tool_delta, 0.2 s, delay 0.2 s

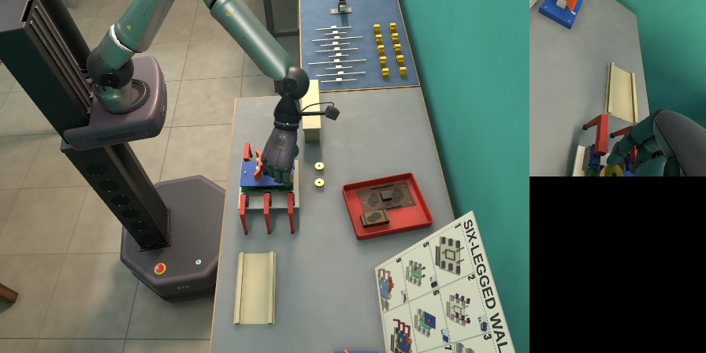R -41 857 600, 0 100 0, -37 0 -93, 6, tips 7 31 123, 20 61 126, 7 44 72, -10 40 64, -22 40 58. Base. Camera 972, -9 81 58, 99 12 0

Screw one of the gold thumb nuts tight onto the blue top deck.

R499500500500500501506t510494500i494506500m500500500r500500499l500500500 B500500500
